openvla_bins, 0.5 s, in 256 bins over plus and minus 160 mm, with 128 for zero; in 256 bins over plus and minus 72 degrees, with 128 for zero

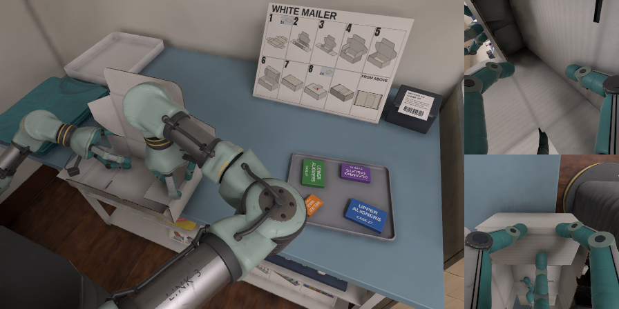R -132 67 687, 6 65 76, -79 50 -36, 45, tips 0 -30 147, 26 14 147, -28 16 147. L -291 2 813, 92 33 22, -39 68 62, 76, tips 0 43 146, 41 -24 147, -40 -24 147. Base. Camera 1511, -6 -65 -76

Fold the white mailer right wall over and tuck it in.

121 135 141 128 128 128 78 128 128 128 128 128 128 128 128 128 128 128 128 128 128 128 180 128 128 128 128 128 128 128 128 128 128 128 128
